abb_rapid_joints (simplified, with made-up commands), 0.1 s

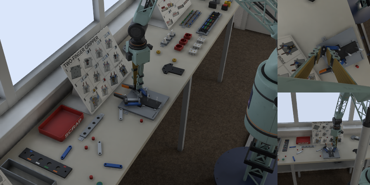R joints -15 47 114 0 19 142, 707 184 862, 0 0 -100, -80 59 0, 26. Torso joints 192. Base. Camera -1 1554 2105, 35 -68 -65, -89 -46 0
MoveAbsJ [-15.3,46.9,114.2,-0.4,18.8,142.1], v10, fine, tool0;
g_MoveTo 26.3;
Set_torso [192.2];
Set_base [0.0,0.0,0.0];

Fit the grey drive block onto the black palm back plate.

MoveAbsJ [-15.3,44.7,114.2,-0.4,21.0,142.1], v150, fine, tool0;
g_MoveTo 25.8;
Set_base [0.0,-0.2,0.0];
